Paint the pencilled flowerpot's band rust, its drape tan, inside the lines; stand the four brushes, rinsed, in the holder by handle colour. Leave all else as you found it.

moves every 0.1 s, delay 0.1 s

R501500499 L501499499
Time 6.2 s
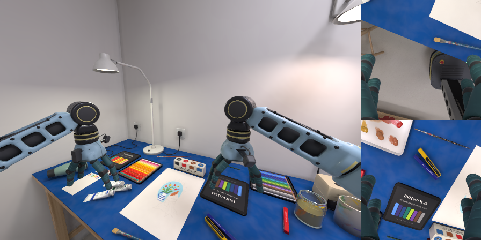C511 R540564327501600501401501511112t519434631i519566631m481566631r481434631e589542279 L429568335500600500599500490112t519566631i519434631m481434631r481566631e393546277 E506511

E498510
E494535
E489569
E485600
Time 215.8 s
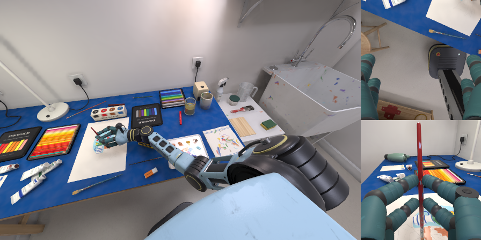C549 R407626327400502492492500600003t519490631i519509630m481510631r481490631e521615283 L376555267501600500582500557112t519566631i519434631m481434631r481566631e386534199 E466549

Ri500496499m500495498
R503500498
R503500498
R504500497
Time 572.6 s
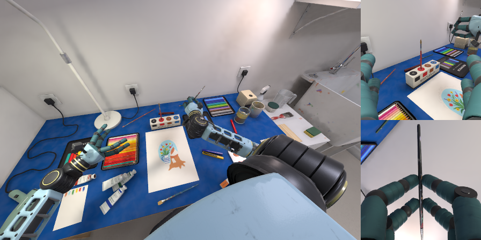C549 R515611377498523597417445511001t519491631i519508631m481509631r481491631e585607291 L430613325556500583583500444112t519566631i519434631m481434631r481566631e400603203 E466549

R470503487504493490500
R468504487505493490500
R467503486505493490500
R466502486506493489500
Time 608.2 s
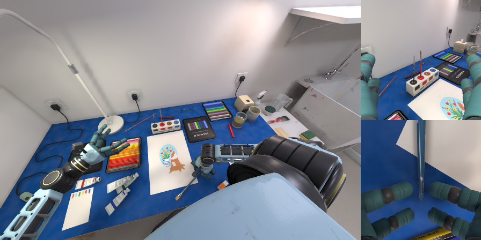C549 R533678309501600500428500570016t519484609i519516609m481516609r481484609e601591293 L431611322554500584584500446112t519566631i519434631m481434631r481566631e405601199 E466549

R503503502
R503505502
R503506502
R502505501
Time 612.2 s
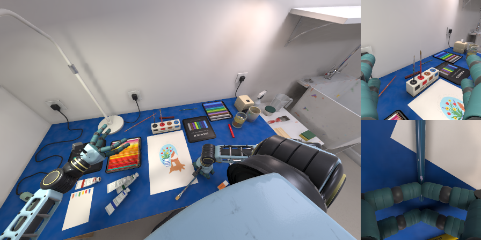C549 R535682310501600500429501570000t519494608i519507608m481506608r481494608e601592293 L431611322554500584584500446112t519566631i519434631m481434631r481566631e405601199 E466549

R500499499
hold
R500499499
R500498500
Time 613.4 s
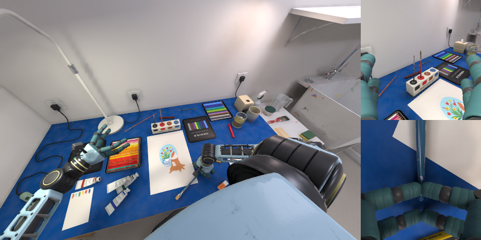C549 R535680310501600500429500570000t519494608i519507608m481506608r481494608e601591293 L431611322554500584584500446112t519566631i519434631m481434631r481566631e405601199 E466549

R501496499
R501495499
R500495499
R500495499
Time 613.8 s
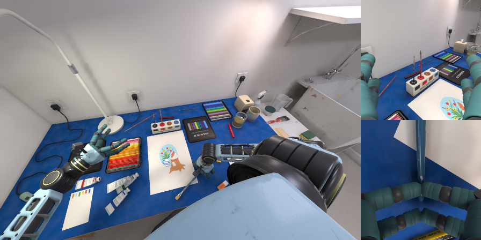C549 R535679310501600500429500570000t519494608i519507608m481506608r481494608e601590294 L431611322554500584584500446112t519566631i519434631m481434631r481566631e405601199 E466549

R500495499
R500496499
R500496499
R500497499
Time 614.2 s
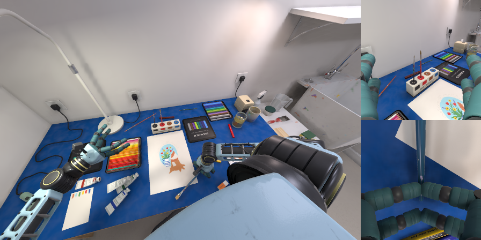C549 R535678310501600500429501570000t519494608i519507608m481506608r481494608e602589294 L431611322554500584584500446112t519566631i519434631m481434631r481566631e405601199 E466549

R500497499
hold
hold
hold
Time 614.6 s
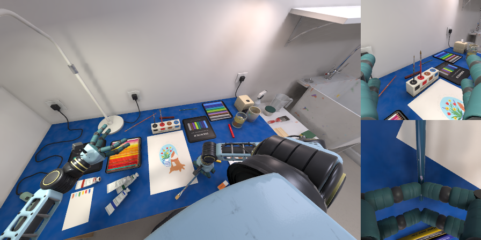C549 R535677310501600500429501570000t519494608i519507608m481506608r481494608e602589294 L431611322554500584584500446112t519566631i519434631m481434631r481566631e405601199 E466549

R502499501
R503499502
R504499503
R505498504
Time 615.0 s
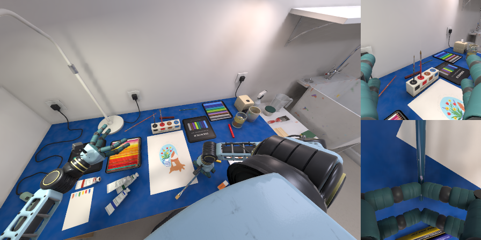C549 R535677311501600500429501570000t519494608i519507608m481506608r481494608e602588295 L431611322554500584584500446112t519566631i519434631m481434631r481566631e405601199 E466549

R507498506501500499500
R509498507
R510498509
R510498510
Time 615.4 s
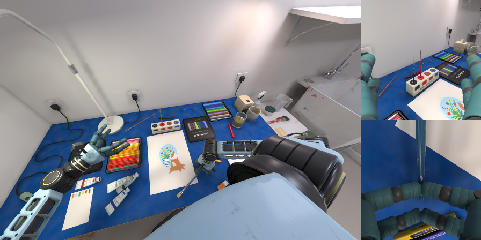C549 R538676313502600501429501570000t519494608i519507608m481506608r481494608e603586296 L431611322554500584584500446112t519566631i519434631m481434631r481566631e405601199 E466549

R510498510
R510498509
R510498509
R510498509501500499500
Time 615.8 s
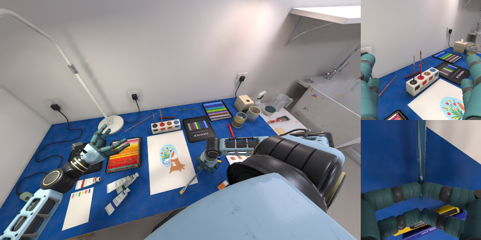C549 R541676317502600501429501570000t519494608i519507608m481506608r481494608e604582298 L431611322554500584584500446112t519566631i519434631m481434631r481566631e405601199 E466549

R511498509
R511499508
R511499508
R510499508
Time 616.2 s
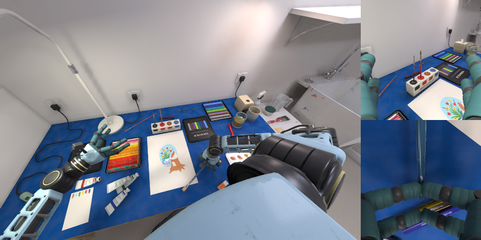C549 R544676320502600501429501570000t519494608i519507608m481506608r481494608e605579299 L431611322554500584584500446112t519566631i519434631m481434631r481566631e405601199 E466549

R509499508501500499500
R509499509
R509500509501500499500
R510500508
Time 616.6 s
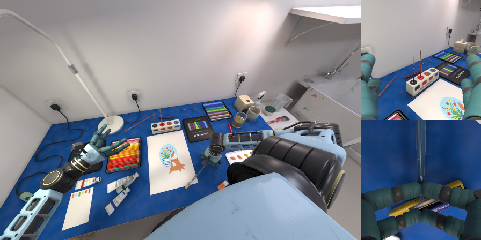C549 R547675323503600502429501570000t519494608i519507608m481506608r481494608e605577301 L431611322554500584584500446112t519566631i519434631m481434631r481566631e405601199 E466549

R510500507501500499500
R510499508
R510500509
R510500509501500499500
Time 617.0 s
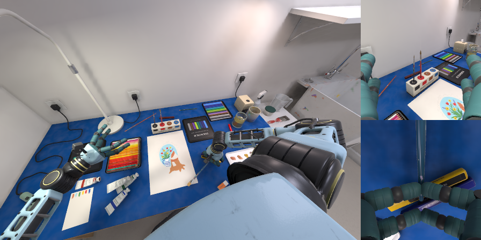C549 R550676326504600503429501570000t519494608i519507608m481506608r481494608e605574302 L431611322554500584584500446112t519566631i519434631m481434631r481566631e405601199 E466549

R510501508
R509501508502500499500
R509501508
R508500507
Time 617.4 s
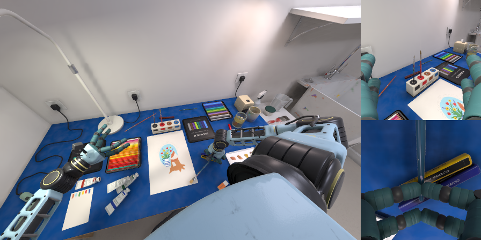C549 R554676330505600504429501570000t519494608i519507608m481506608r481494608e606573303 L431611322554500584584500446112t519566631i519434631m481434631r481566631e405601199 E466549

R507500506501500499500
R506500505
R504500503
R503499501
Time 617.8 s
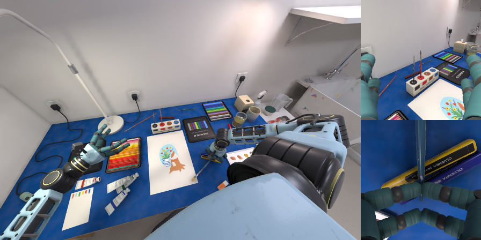C549 R556677332506600505429500570000t519494608i519507608m481506608r481494608e606572303 L431611322554500584584500446112t519566631i519434631m481434631r481566631e405601199 E466549

hold
R501499499
hold
hold
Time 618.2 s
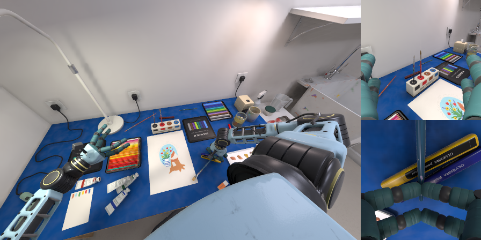C549 R556676332506600505429500570000t519494608i519507608m481506608r481494608e606572303 L431611322554500584584500446112t519566631i519434631m481434631r481566631e405601199 E466549

R500500499
hold
R500501499
hold
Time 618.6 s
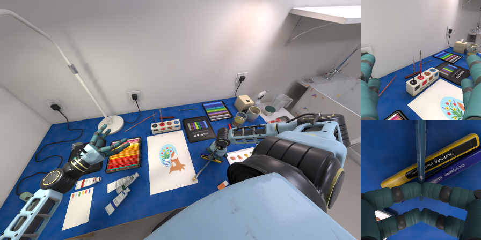C549 R557677332506600505429500570000t519494608i519507608m481506608r481494608e606572303 L431611322554500584584500446112t519566631i519434631m481434631r481566631e405601199 E466549

R499501499
hold
hold
Rt500502500m500497499r500503499
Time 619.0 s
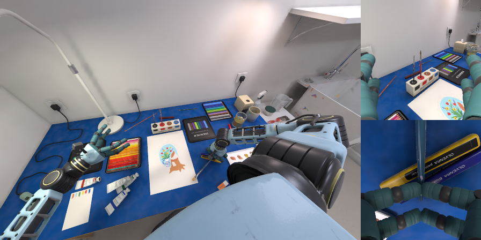C549 R556677332506600505429500570000t519494608i519507608m481506608r481494608e606573303 L431611322554500584584500446112t519566631i519434631m481434631r481566631e405601199 E466549

Rt500501500i500499500m500499500r500501500
Rt500499500i500501500m500501500r500499500
Rt500496499i500503499m500503499r500497499
Rt500494499i500506499m500505499r500495499
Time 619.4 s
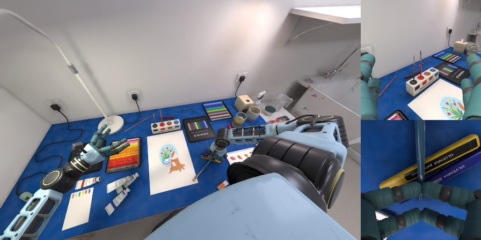C549 R556677332506600505429500570000t519494609i519507609m481507609r481493609e606573303 L431611322554500584584500446112t519566631i519434631m481434631r481566631e405601199 E466549

Rt500488500i500511500m500511500r500489500
hold
hold
Rr500496500
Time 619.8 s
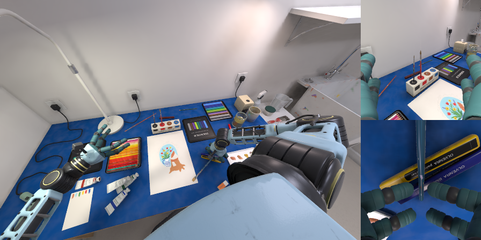C549 R556677332506600505429500570019t519482609i519517609m481517609r481484609e606573303 L431611322554500584584500446112t519566631i519434631m481434631r481566631e405601199 E466549

hold
Rm500501500
hold
hold
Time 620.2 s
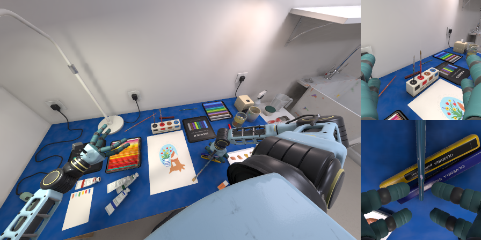C549 R556677332506600505429500570022t519481609i519519609m481519609r481481609e606573303 L431611322554500584584500446112t519566631i519434631m481434631r481566631e405601199 E466549

hold
hold
hold
R499499498
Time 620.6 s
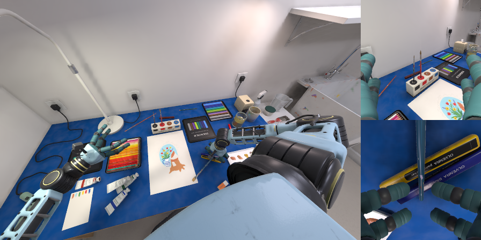C549 R556677332506600505429500570022t519481609i519519609m481519609r481481609e606573303 L431611322554500584584500446112t519566631i519434631m481434631r481566631e405601199 E466549

hold
hold
hold
R499496498
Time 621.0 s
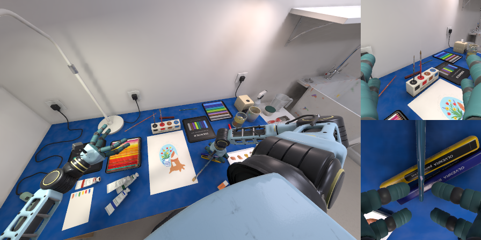C549 R556677332506600505429500570022t519481609i519519609m481519609r481481609e606573303 L431611322554500584584500446112t519566631i519434631m481434631r481566631e405601199 E466549

R498493498
R496488496
R493486493
R488488488
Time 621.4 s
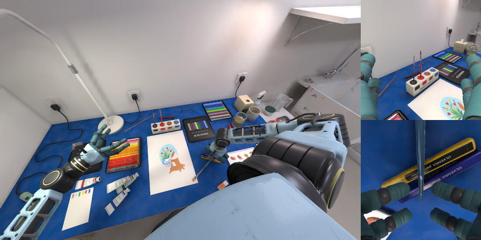C549 R555675332506600505429500570022t519481609i519519609m481519609r481481609e606570304 L431611322554500584584500446112t519566631i519434631m481434631r481566631e405601199 E466549

R484491483501500499500
R480494480
R478496477501500499500
R477497476
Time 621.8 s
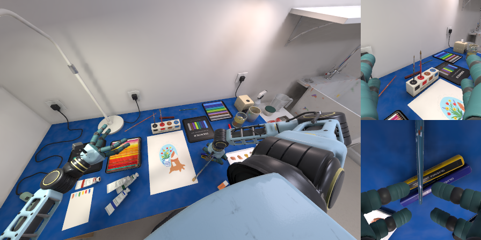C549 R550672326507600506429500570022t519481609i519519609m481519609r481481609e606573302 L431611322554500584584500446112t519566631i519434631m481434631r481566631e405601199 E466549

R476497476501500499500
R478498479
R481499481
R486499486
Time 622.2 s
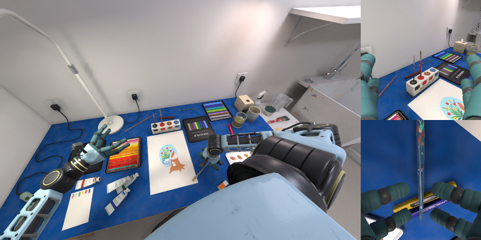C549 R543671319508599507429500570022t519481609i519519609m481519609r481481609e604581299 L431611322554500584584500446112t519566631i519434631m481434631r481566631e405601199 E466549

R490499489
hold
R498500496
hold
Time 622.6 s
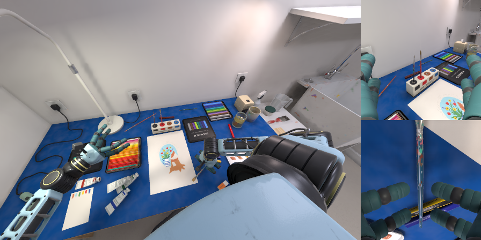C549 R539671316508599507429501570022t519481609i519519609m481519609r481481609e604584297 L431611322554500584584500446112t519566631i519434631m481434631r481566631e405601199 E466549

hold
hold
Rt500498503i500502503m500502503r500498503
Rt500489513i500512513m500511513r500489513
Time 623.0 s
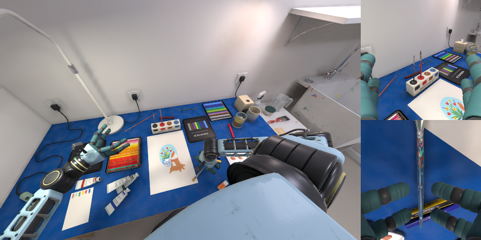C549 R539671315508599507429500570022t519481609i519519609m481519609r481481609e603584297 L431611322554500584584500446112t519566631i519434631m481434631r481566631e405601199 E466549

Rt500474521i500529521m500529521r500472521
Rt500464519i500540519m500539519r500461519
Rt500466509i500535510m500535510r500465510
Ri500520503m500520503r500480503
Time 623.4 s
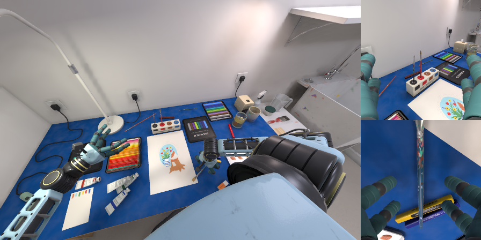C549 R539671315508599507429500570085t519449632i519550631m481550631r481450631e604584297 L431611322554500584584500446112t519566631i519434631m481434631r481566631e405601199 E466549

Rt500490499i500510499m500511499r500489499
hold
Ri500503500
Rt500512500i500488500m500488500r500512500
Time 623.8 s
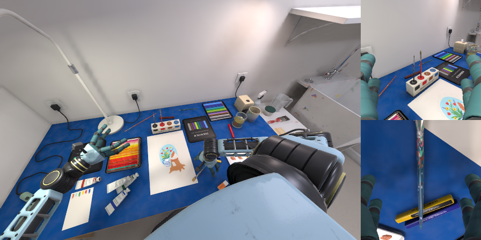C549 R539671315508599507429500570112t519434631i519565631m481565631r481435631e603584297 L431611322554500584584500446112t519566631i519434631m481434631r481566631e405601199 E466549

Rm500488500
Rt500511500m500489500r500512500
Rt500510499i500490499m500490499r500511499
Rt500511500i500489500m500489500r500511500
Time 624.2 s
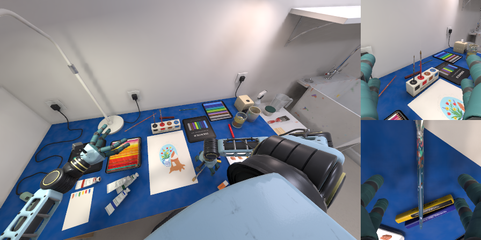C549 R539671315508599507429500570090t519447631i519553631m481553631r481447631e603584297 L431611322554500584584500446112t519566631i519434631m481434631r481566631e405601199 E466549

Rt500511500i500488500m500489500r500512500
Rt500512500i500488500m500488500r500512500
Rt500511500i500488500m500489500r500512500
Rt500512500i500488500m500489500r500512500
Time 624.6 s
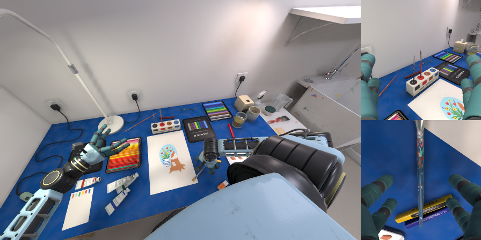C549 R539671315508599507429500570062t519461631i519540631m481540631r481461631e603584297 L431611322554500584584500446112t519566631i519434631m481434631r481566631e405601199 E466549

Rt500512500i500488500m500488500r500512500
Rt500512500i500488500m500488500r500512500
Rt500513500i500488500m500488500r500512500
Rt500506500i500489500m500488500r500511500
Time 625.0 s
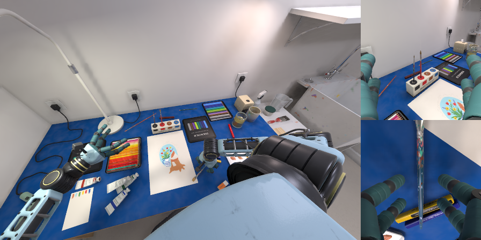C549 R539671315508599507429500570034t519476631i519526631m481527631r481474631e603584297 L431611322554500584584500446112t519566631i519434631m481434631r481566631e405601199 E466549

Rt500506500i500495500m500494500r500506500
Rt500501500r500502500
Rt500505498i500495498m500495498r500505498
Rt500501500i500498500m500497500r500501500
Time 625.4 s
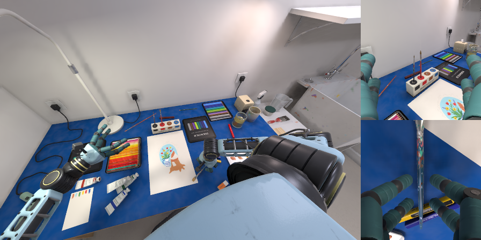C549 R539671315508599507429500570020t519482631i519519631m481519631r481482631e603584297 L431611322554500584584500446112t519566631i519434631m481434631r481566631e405601199 E466549

Ri500498500m500498500r500501500
R500500499
R500501499
R500503499
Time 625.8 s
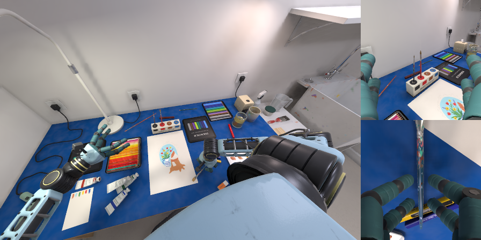C549 R539671315508599507429500570017t519483631i519517631m481517631r481483631e603584297 L431611322554500584584500446112t519566631i519434631m481434631r481566631e405601199 E466549

R500504499
R501504499
R501504499
hold
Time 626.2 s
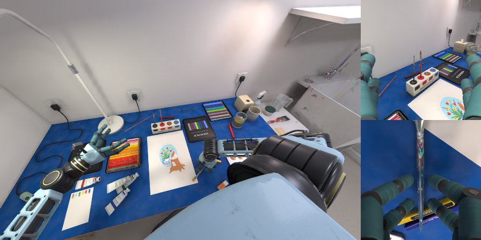C549 R539673315508599507429500570017t519483631i519516631m481517631r481483631e603585297 L431611322554500584584500446112t519566631i519434631m481434631r481566631e405601199 E466549

hold
R500500499
hold
hold
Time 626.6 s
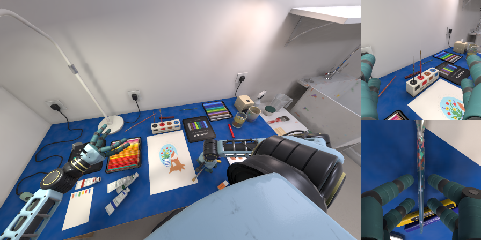C549 R539673315508599507429500570017t519483631i519516631m481517631r481483631e603585297 L431611322554500584584500446112t519566631i519434631m481434631r481566631e405601199 E466549

R500500500
R500501500
R501502500
R501503501
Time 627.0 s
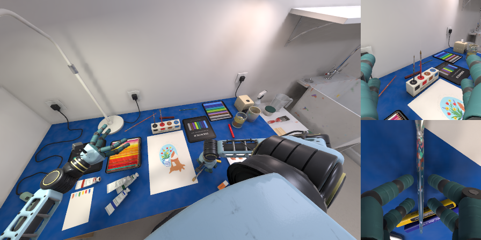C549 R539674315508599507429500570017t519483631i519516631m481517631r481483631e603586297 L431611322554500584584500446112t519566631i519434631m481434631r481566631e405601199 E466549

R501503501
R501503501
R501503500
R501502500
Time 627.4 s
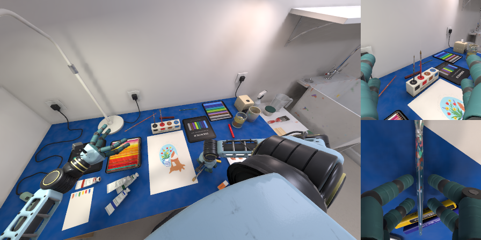C549 R540675316508599507429501570017t519483631i519516631m481517631r481483631e603586296 L431611322554500584584500446112t519566631i519434631m481434631r481566631e405601199 E466549

R501501500
hold
R501500499
hold
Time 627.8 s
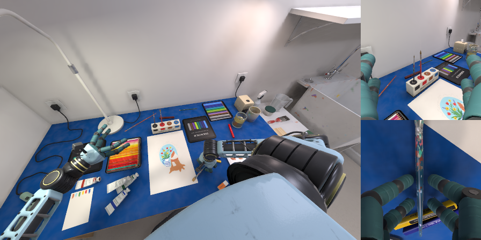C549 R540675316508599507429500570017t519483631i519516631m481517631r481483631e603586296 L431611322554500584584500446112t519566631i519434631m481434631r481566631e405601199 E466549

hold
hold
R500500499
R500501499t500506500i500495500m500495500r500505500
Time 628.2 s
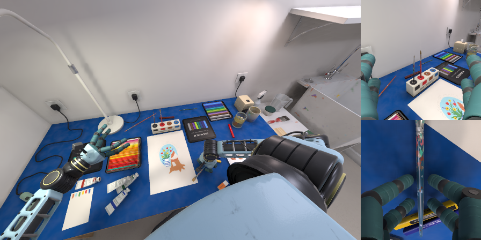C549 R540675316508599507429500570017t519483631i519516631m481517631r481483631e603586296 L431611322554500584584500446112t519566631i519434631m481434631r481566631e405601199 E466549

hold
Rt500506500i500495500m500495500r500505500
Rt500506500i500495500m500495500r500505500
Rt500501500i500499500m500495500r500505500
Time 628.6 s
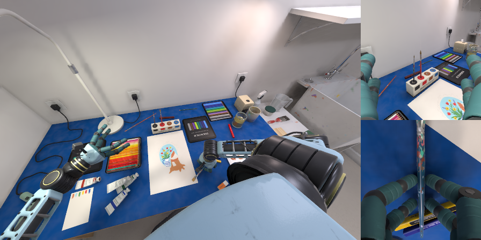C549 R540676316508599507429500570007t519489632i519512631m481512631r481488631e603586296 L431611322554500584584500446112t519566631i519434631m481434631r481566631e405601199 E466549

Ri500500499m500499500r500503500
Rt500505498i500494498m500494498r500505498
Rt500506497i500492497m500494497r500505497
Rt500506498
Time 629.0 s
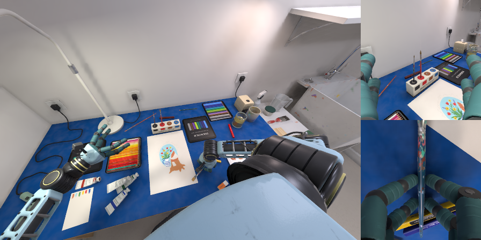C549 R540676316508599507429500570006t519490632i519512631m481511632r481490631e603586296 L431611322554500584584500446112t519566631i519434631m481434631r481566631e405601199 E466549

Ri500493498m500494497
Rr500505498
Rt500504498
hold
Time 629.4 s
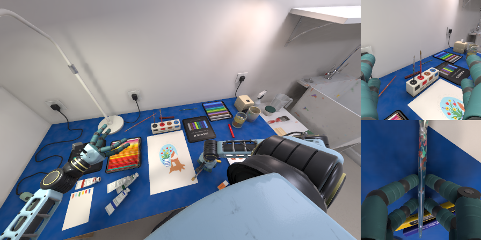C549 R540676316508599507429500570005t519491631i519512631m481511631r481490631e603586296 L431611322554500584584500446112t519566631i519434631m481434631r481566631e405601199 E466549

hold
hold
R500498499
R500497499
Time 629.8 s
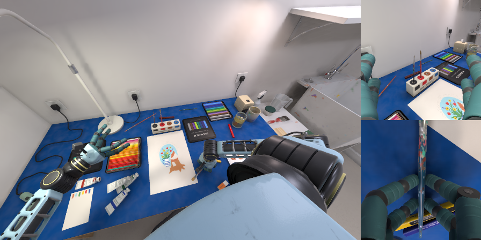C549 R540676316508599507429500570005t519491631i519512631m481511631r481490631e603586296 L431611322554500584584500446112t519566631i519434631m481434631r481566631e405601199 E466549

R500495499
R500494499
R500492500
R500491500
